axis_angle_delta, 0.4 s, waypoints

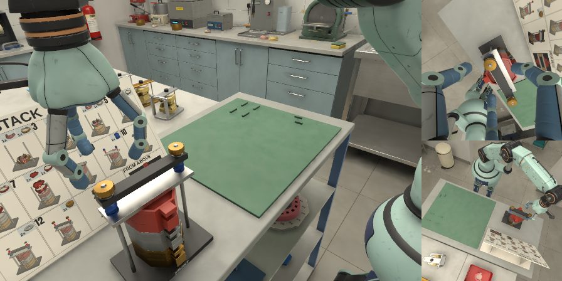R 365 482 273, 0 0 -100, 51 -86 0, 72, tips 0 -45 147, 38 22 147, -38 22 147. Base. Camera 49 588 476, 59 -61 -53, -74 -67 -5

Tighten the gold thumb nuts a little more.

position: -1.0 -6.3 4.0; rotation: -0.25 0.15 0.96 0.4; gripper: 7.5; thumb: 0.0 -0.1 0.0; index: 0.1 0.1 0.0; middle: -0.1 0.1 0.0
base: 0.0 0.0 0.0
